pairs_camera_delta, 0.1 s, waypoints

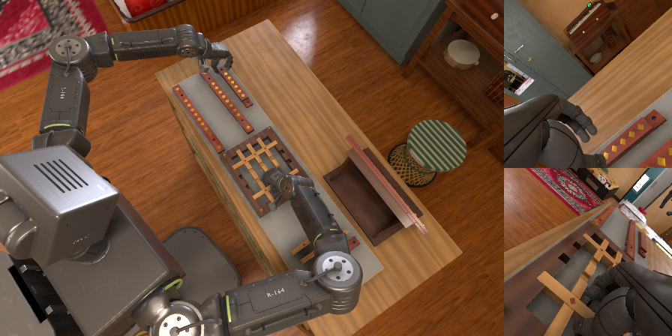R 62 64 1055, 0 42 91, -56 -75 35, 13, tips 11 27 105, 18 53 105, 3 52 102, -8 34 56, -18 33 50. L -100 -338 1081, 0 36 93, -82 53 -20, 22, tips 12 -22 105, 19 -57 105, 5 -56 105, -8 -34 55, -17 -33 50. Base. Camera 1041, -1 -36 -93

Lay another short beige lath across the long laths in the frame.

R: position x=+0 y=-3 z=-8 rotation rx=+0.0 ry=+0.0 rz=+0.1 grip=+5 thumb thumb_x=+0 thumb_y=-3 thumb_z=+0 index index_x=+0 index_y=+2 index_z=+0 middle middle_x=-1 middle_y=+3 middle_z=+0 ring ring_x=+0 ring_y=+0 ring_z=+0 little little_x=+0 little_y=+0 little_z=+0 | L: position x=+0 y=+0 z=+0 rotation rx=-0.1 ry=+0.0 rz=+0.5 grip=-1 thumb thumb_x=-1 thumb_y=+0 thumb_z=-1 index index_x=+0 index_y=+0 index_z=+0 middle middle_x=+0 middle_y=+0 middle_z=+0 ring ring_x=+0 ring_y=+0 ring_z=-1 little little_x=+0 little_y=+0 little_z=+0
